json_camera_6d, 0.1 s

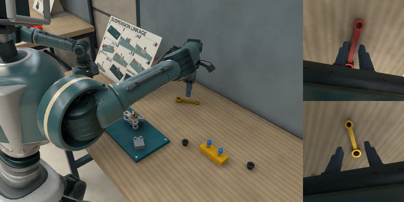R 168 -46 1118, 1 81 59, -24 57 -78, 48. L -305 -61 1214, 0 81 58, -85 31 -43, 24. Base. Camera 687, -1 -81 -59
{"right": {"position": [0.168, -0.046, 1.118], "rotation": [0.970, 0.137, -0.203, -0.245, 0.569, -0.785], "gripper": 0.048}, "left": {"position": [-0.305, -0.061, 1.214], "rotation": [0.532, 0.494, -0.688, -0.847, 0.313, -0.430], "gripper": 0.024}, "base": [0.000, 0.000, 0.000]}

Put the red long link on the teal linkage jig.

{"right": {"position": [0.168, -0.047, 1.117], "rotation": [0.969, 0.137, -0.203, -0.245, 0.569, -0.785], "gripper": 0.048}, "left": {"position": [-0.305, -0.053, 1.219], "rotation": [0.532, 0.493, -0.688, -0.846, 0.316, -0.429], "gripper": 0.024}, "base": [0.000, 0.000, 0.000]}
